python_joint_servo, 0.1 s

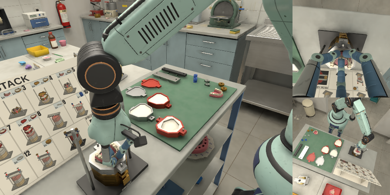R joints -53 29 90 -12 55 -6, 335 422 104, 6 -2 -100, 42 91 1, 9, tips 0 -11 146, 10 7 145, -13 7 146. Torso joints 280. Base. Camera 49 588 476, 59 -61 -53, -74 -67 -5
arm.servo_j([-0.923, 0.505, 1.577, -0.203, 0.962, -0.100])
arm.gripper.move(0.009)
arm.move_thumb(0.000, -0.011, 0.146)
arm.move_index(0.010, 0.007, 0.145)
arm.move_middle(-0.013, 0.007, 0.146)
torso.move(0.280)
base.move(0.000, 0.000, 0.000)

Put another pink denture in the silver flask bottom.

arm.servo_j([-0.922, 0.513, 1.582, -0.205, 0.949, -0.097])
arm.gripper.move(0.000)
arm.move_thumb(-0.001, -0.006, 0.144)
arm.move_index(0.005, 0.007, 0.143)
arm.move_middle(-0.001, -0.001, 0.139)
